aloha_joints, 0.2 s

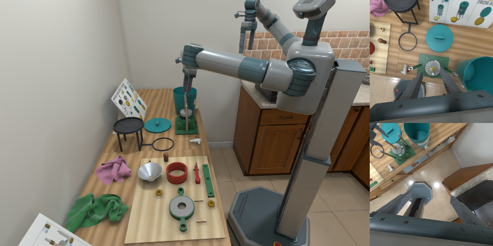R joints 121 56 -79 126 -53 108 -91, 395 -275 514, 0 0 -100, -19 -98 0, 128. L joints 99 10 -102 80 -88 85 -64, 684 14 270, 12 12 -99, 73 -69 0, 58. Torso joints 847. Base. Camera 93 1114 771, 41 -76 -51, -88 -47 -1
[1.730, 0.173, -1.784, 1.390, -1.539, 1.486, -1.124, 0.45, 2.106, 0.969, -1.372, 2.197, -0.930, 1.880, -1.591, 1.00, 0.847, 0.000, 0.000, 0.000]

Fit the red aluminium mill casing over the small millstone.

[1.795, 0.256, -1.783, 1.515, -1.520, 1.545, -1.025, 0.77, 2.106, 0.966, -1.373, 2.197, -0.929, 1.880, -1.589, 1.00, 0.847, 0.000, 0.000, 0.000]
